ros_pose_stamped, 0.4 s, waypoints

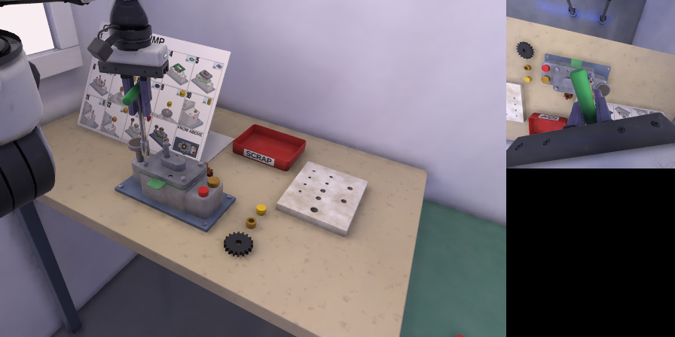R 566 119 213, -1 0 -100, -42 91 1, 16. Base. Camera 124 -336 517, 74 34 -58, 46 -88 7
pose: {position: {x: 0.5660, y: 0.1189, z: 0.2130}, orientation: {x: 0.213, y: -0.977, z: -0.001, w: 0.007}}
gripper: {position: 0.0159}
base: {forward: 0.0000, left: 0.0000, turn_left: 0.000}

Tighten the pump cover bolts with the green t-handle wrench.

pose: {position: {x: 0.6019, y: 0.1152, z: 0.2130}, orientation: {x: 0.329, y: -0.944, z: 0.000, w: 0.009}}
gripper: {position: 0.0000}
base: {forward: 0.0002, left: 0.0000, turn_left: 0.000}
